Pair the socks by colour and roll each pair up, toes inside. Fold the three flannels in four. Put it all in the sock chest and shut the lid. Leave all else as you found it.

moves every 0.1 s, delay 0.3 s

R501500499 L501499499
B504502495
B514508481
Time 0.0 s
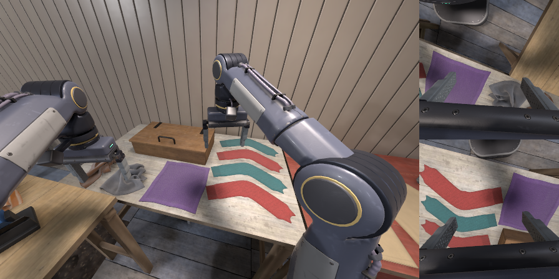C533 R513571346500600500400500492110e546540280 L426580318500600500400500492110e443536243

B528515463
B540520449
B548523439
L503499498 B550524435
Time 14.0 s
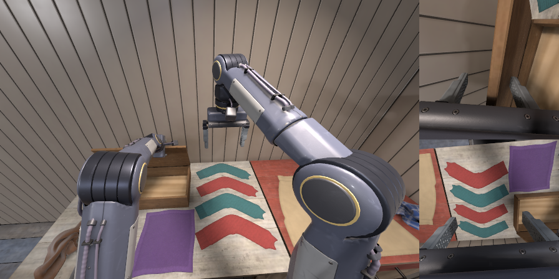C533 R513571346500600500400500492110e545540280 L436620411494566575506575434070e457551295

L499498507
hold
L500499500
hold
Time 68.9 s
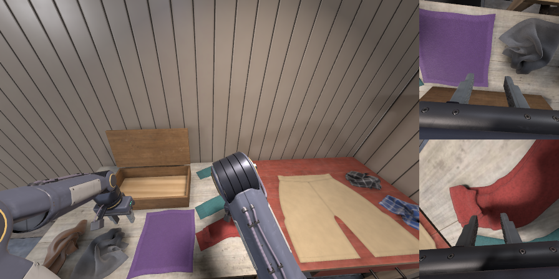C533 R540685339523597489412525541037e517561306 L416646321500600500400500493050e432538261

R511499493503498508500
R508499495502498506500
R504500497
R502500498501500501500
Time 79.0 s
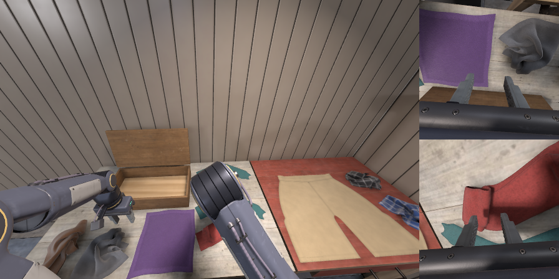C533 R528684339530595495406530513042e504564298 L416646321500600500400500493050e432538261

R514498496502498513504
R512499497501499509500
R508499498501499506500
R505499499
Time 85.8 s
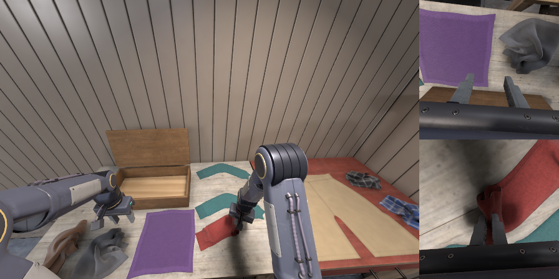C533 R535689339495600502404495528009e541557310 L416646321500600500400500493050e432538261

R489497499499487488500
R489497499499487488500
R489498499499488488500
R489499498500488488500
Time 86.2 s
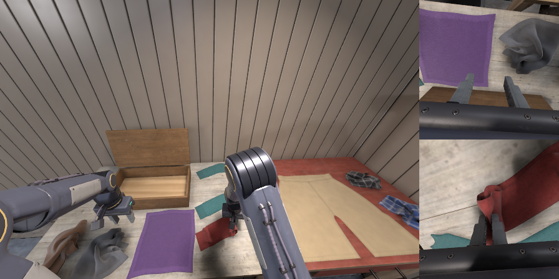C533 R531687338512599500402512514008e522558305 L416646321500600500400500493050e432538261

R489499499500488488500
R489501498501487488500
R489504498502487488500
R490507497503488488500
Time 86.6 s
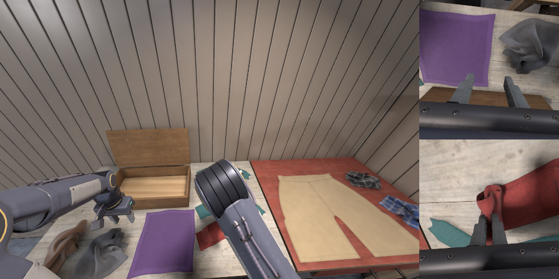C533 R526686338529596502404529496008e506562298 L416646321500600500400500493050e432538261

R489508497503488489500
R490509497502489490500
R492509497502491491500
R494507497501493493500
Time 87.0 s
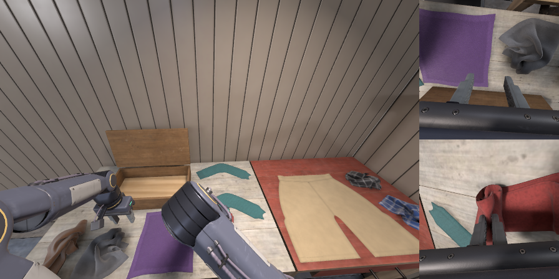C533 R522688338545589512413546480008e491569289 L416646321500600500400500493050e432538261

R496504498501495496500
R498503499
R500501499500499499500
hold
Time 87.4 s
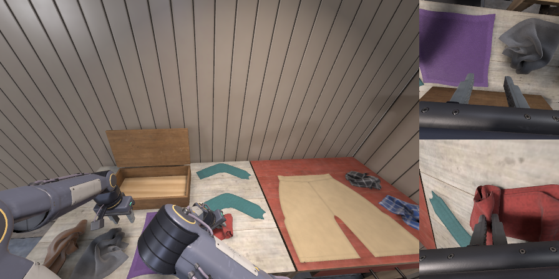C533 R518691337553583520423556471008e481578281 L416646321500600500400500493050e432539262

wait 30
R501499500500500500516
hold
R500499499
R498499498
R494499496
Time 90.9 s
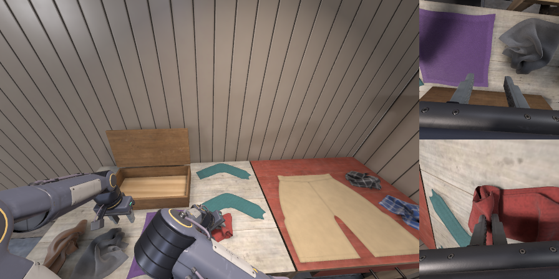C533 R518692337554582520424558470008e479580280 L416646321500600500400500493050e432539262

R492499495
R489498495
R488497495
R489495495
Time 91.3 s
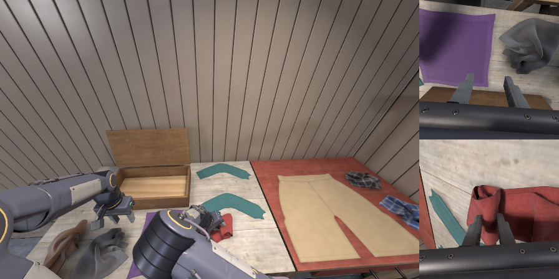C533 R516692336554582521424558470024e479580279 L416646321500600500400500493050e432538262

R491493495500500501504
R492487496
R494482496500500501508
R496484498498499505500
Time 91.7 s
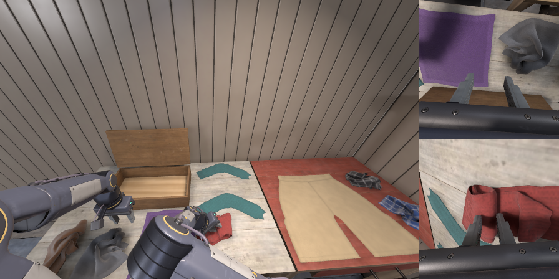C533 R511690334554582521424558470024e478579276 L416646321500600500400500493050e432538262

R499489498496499510509
R502493500494499514500
R503495500494498515504
R505495501493498516500
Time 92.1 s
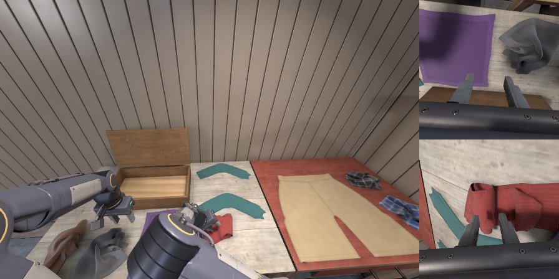C533 R508684333549585519421553469036e482573274 L416646321500600500400500493050e432539262

R508495502493498516505
R511496503493498516500
R513497504494498515503
R515497504494498514500
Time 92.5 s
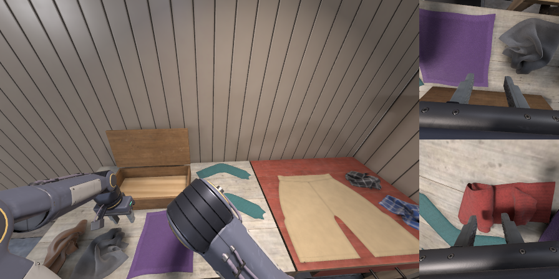C533 R509682334529595512413531462045e496561284 L416646321500600500400500493050e432539262

R515498504495499512500
R513499504496499510500
R509499503498499506500
R505499501499500503500
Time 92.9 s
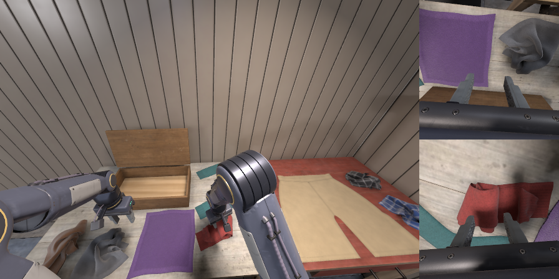C533 R515681335508600503410508458048e518554296 L416646321500600500400500493050e432539261

hold
hold
hold
hold
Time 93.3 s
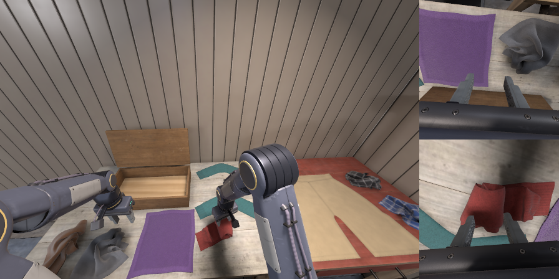C533 R518681337500600500410500457048e530553302 L416646321500600500400500493050e432538261

R504500501500501502505
R508502502499502503514
R512505503498504505500
R513507504497505506518
R512510504497506506500
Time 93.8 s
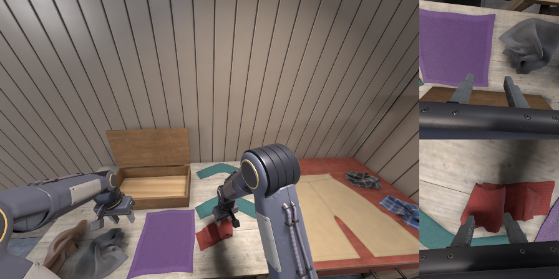C533 R519681337498600500409498458048e531553302 L416646321500600500400500493050e432538261

R509513503498505506508
R506516501498504506500
R504518500498504505500
R502517500499503503500
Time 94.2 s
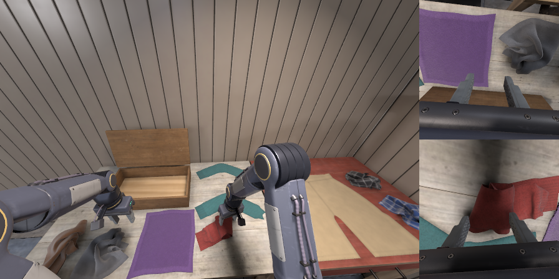C533 R523685339490599496407489465068e540555308 L416646321500600500400500493050e432538261

R501514500500502502500
R500510499
R499508498
R499506498
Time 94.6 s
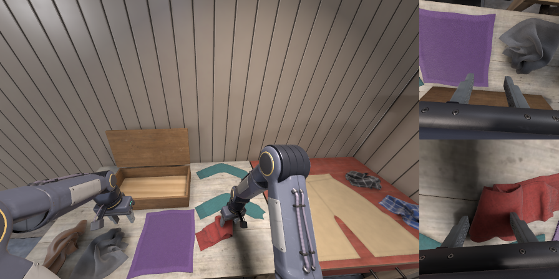C533 R524692339484599495406483470068e546561315 L416646321500600500400500493050e431538261

R499504499
hold
hold
hold
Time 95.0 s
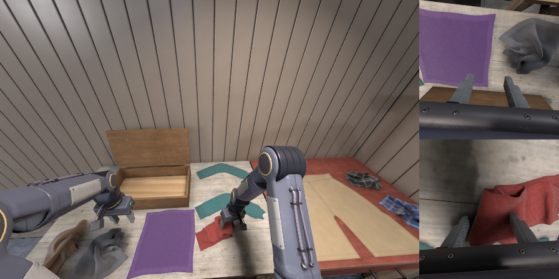C533 R524695339483598495406482471068e547564318 L416646321500600500400500493050e432539261

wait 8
R499500498500500500482
R495499497
R491499496500500499464
R489499496
R490498496500500500490
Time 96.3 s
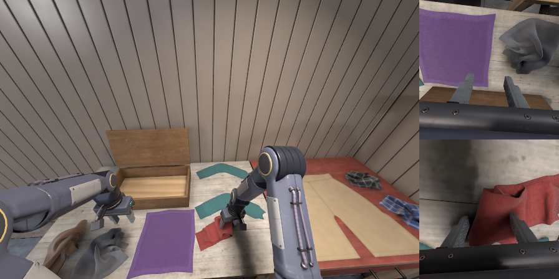C533 R524695339483598495406482471068e547564318 L416646321500600500400500493050e432538261

R491498496500500500490
R492499496500500500490
R494499497500500500490
R497499498500500500490
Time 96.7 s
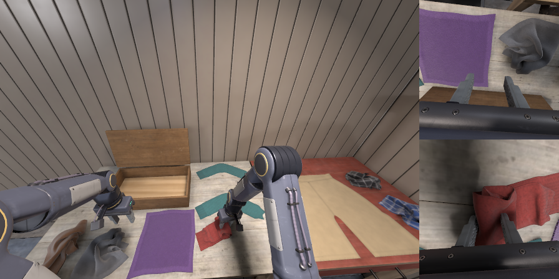C533 R520695338483598495406482471033e544564317 L416646321500600500400500493050e432539261

R499500499500500500490
R500501499500500500490
R500500500501500500490
R501500499501500500490
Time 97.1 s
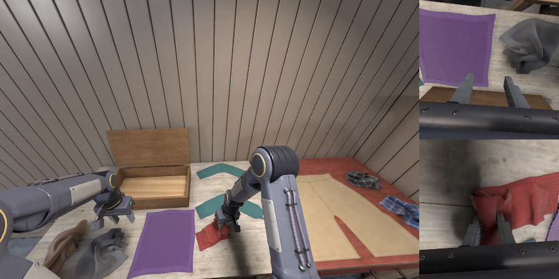C533 R517694337483598494406482471030e542563316 L416646321500600500400500493050e432538261

R501500499500500500490
R500500499500500500490
R500500499500500500490
R501500499500500500491
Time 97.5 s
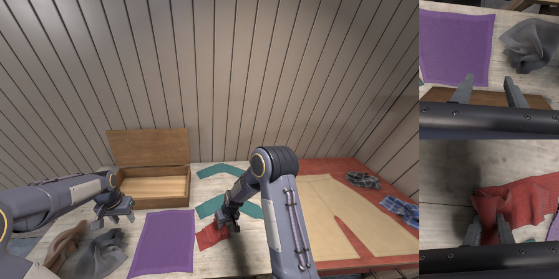C533 R517695337483598495406482471024e542563317 L416646321500600500400500493050e432539261

R501500500500500500491
R501500500500500500492
R501501499500500500492
R501501499500500500492
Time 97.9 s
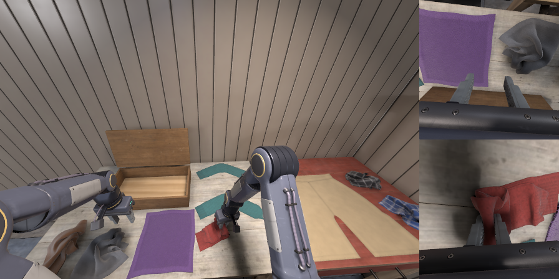C533 R517694337483598495406482471016e542563317 L416646321500600500400500493050e432539261

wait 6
R502498499501500498500
R504495498501499496500
R506491498502498494500
R507489499502497492500
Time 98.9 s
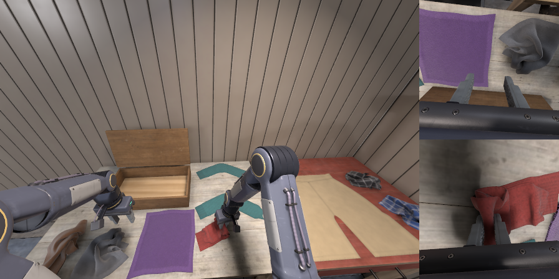C533 R517694337483598495406482471015e542563317 L416646321500600500400500493050e432538261

R509488500503497491500
R510489502503497491500
R511491503503498492500
R510493504503498493500
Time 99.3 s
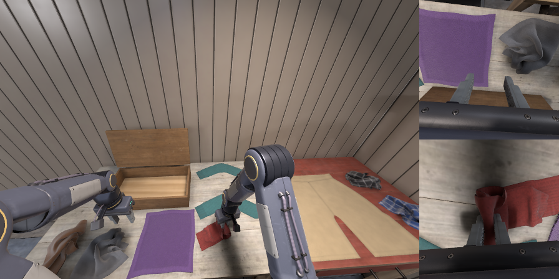C533 R519691337493600497406492467015e536560312 L416646321500600500400500493050e432539261

R508495503502498494500
R506496503502499496500
R503498501501499498500
R502499500
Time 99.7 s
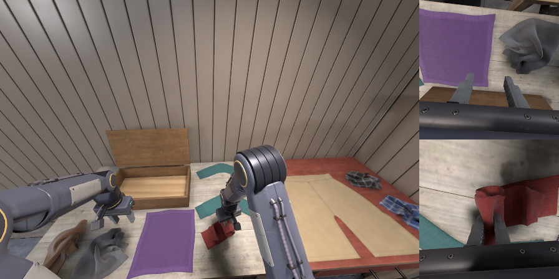C533 R523687338504600501407504464015e528557307 L416646321500600500400500493050e432538261

hold
hold
hold
hold
hold
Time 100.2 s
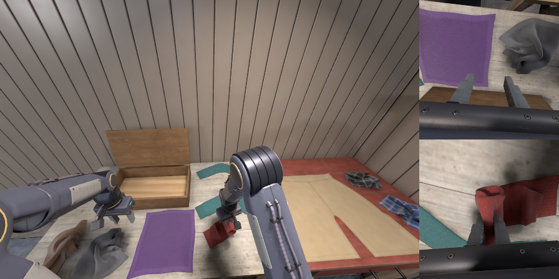C533 R524687339506600502407507463015e526557305 L416646321500600500400500493050e432538261

hold
Re505500502
Re509500504
R500500498501500498500
R497500497502500495500
R494499496504499491500
R491499495506498487500
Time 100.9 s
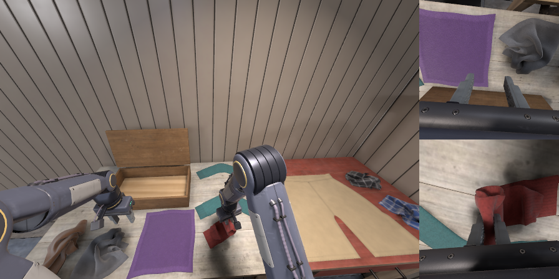C533 R524687339507600502407507464015e527557306 L416646321500600500400500493050e432539261

R490499494506498485500
R491499494506499484500
R491499495507499484500
R491499494507499484500
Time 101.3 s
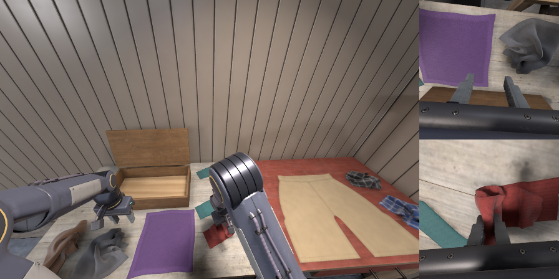C533 R522687338521597509410523463014e514558300 L416646321500600500400500493050e432538261

R491500494507498485500
R491502494507498486500
R491505494506499486500
R490508494506499486500
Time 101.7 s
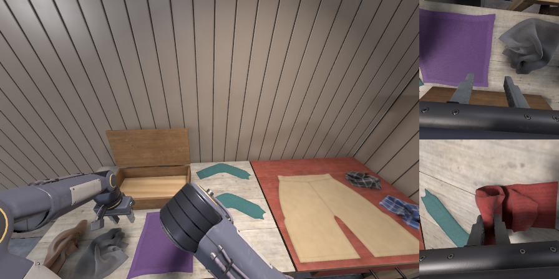C533 R517687335542589518418546465014e492567286 L416646321500600500400500493050e432539262

R491508494506499488500
R493508494505499489500
R495506496504499491500
R496505497503499493500
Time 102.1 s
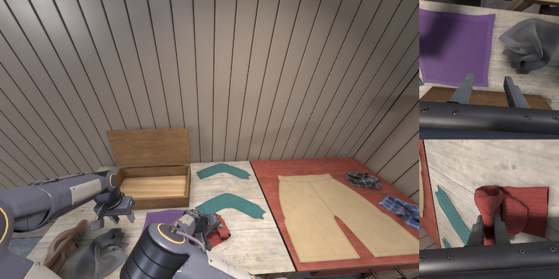C533 R513689333559576527431565469014e477580272 L416646321500600500400500493050e432538262

R498503498
hold
R501500499500500500500
hold
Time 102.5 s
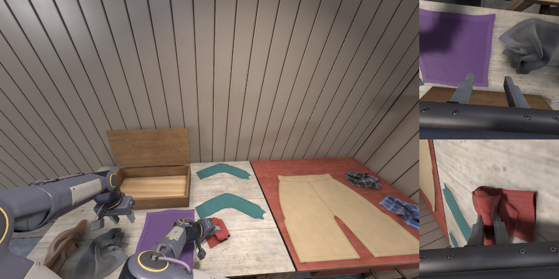C533 R511692332567567532439574472014e471591265 L416646321500600500400500493050e432539262

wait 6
R501500499500500500514
R501499499
hold
hold
hold
hold
R500500499e501499503
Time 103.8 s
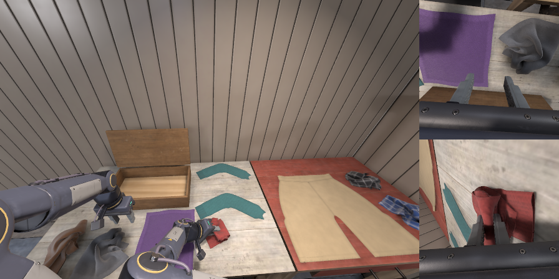C533 R511692332567567532439574472014e470592264 L416646321500600500400500493050e432539262

R499500498e502497504
R497499498e502497503
R494499496e501497500
R491499494
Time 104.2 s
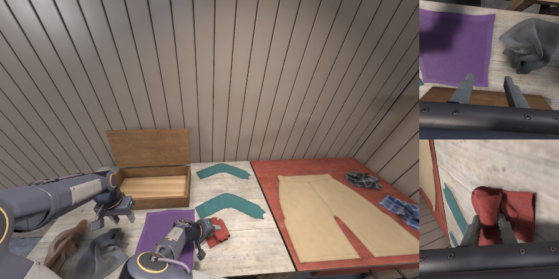C533 R511692332567567532439574472028e471591265 L416646321500600500400500493050e432539262

R489497494
R489495494500500500503
R489490494500500500503
R491486494500500501505
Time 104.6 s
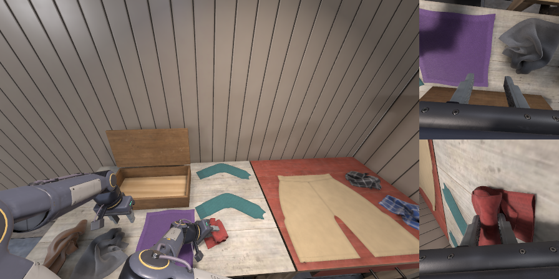C533 R508692330567567532439574472028e471590265 L416646321500600500400500493050e432539262

R494485496499500503500
R497486497497500506504
R499489498495500510500
R499491499494500514503
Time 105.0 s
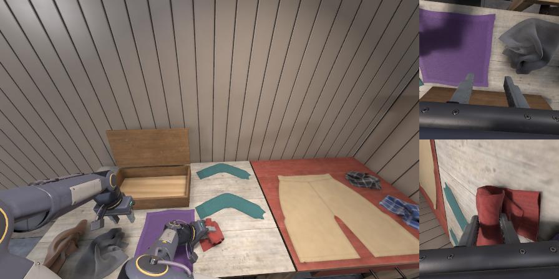C533 R503688328567567532439574472033e472587262 L416646321500600500400500493050e432539262

R501493500493500516500
R502494500492500516504
R504495500492500516500
R505495501493500516504
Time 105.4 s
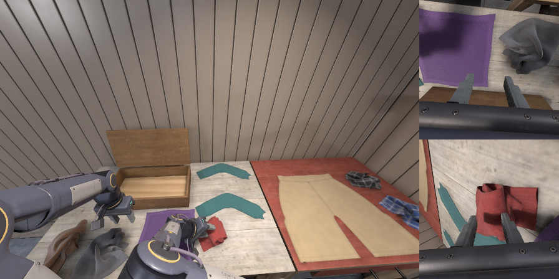C533 R502683328557577527430563467040e478575265 L416646321500600500400500493050e432539262

R507495502493500516500
R508496503492500516504
R510497504492500516500
R512497504493500515500
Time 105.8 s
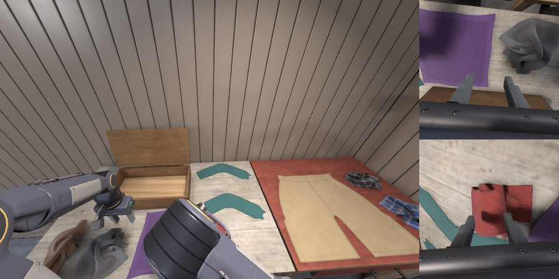C533 R502681328537591518418541461048e492562276 L416646321500600500400500493050e432539262

R514497505494500514500
R513498505495500512504
R511499504496500509500
R508499502497500506500
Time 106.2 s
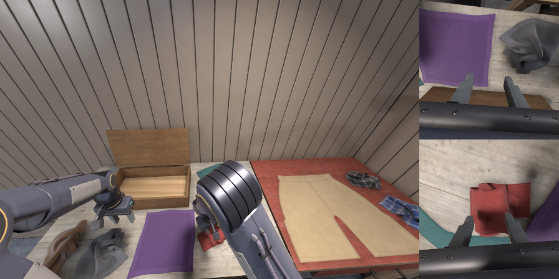C533 R506680330515599507411517458052e512553290 L416646321500600500400500493050e432539261

hold
R501499500
hold
hold
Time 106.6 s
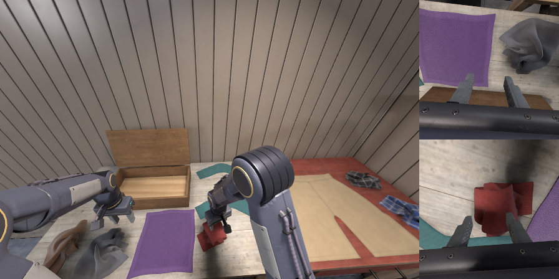C533 R510679332501600501410502457056e526552298 L416646321500600500400500493050e432538261

R505502501498500503500
R508504503497500507504
R510508504495500511500
R510512503494500513500
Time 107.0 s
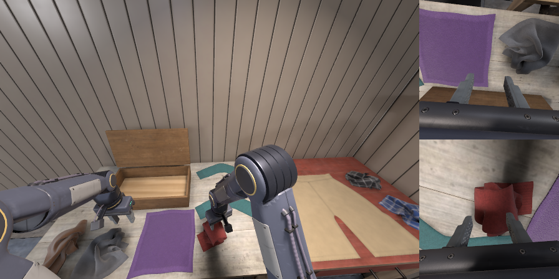C533 R511679332501600500410501457056e527552299 L416646321500600500400500493050e432538261

R505516502494501514500
R500519501495500512500
R498520499496500509500
R498519498497500507500
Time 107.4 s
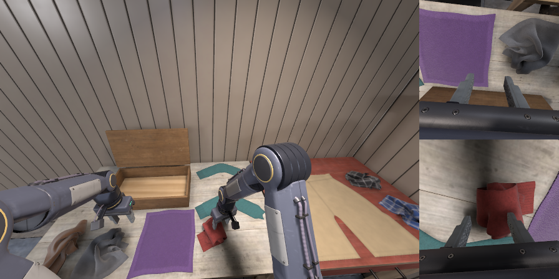C533 R514683334487599493411485458060e541555308 L416646321500600500400500493050e432538261

R497515498498500504500
R497510498
R497506497
R499504498
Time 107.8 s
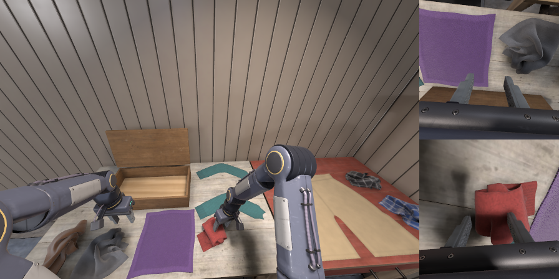C533 R514691334473595487414470459060e553564317 L416646321500600500400500493050e432538261

R500502498
hold
hold
hold
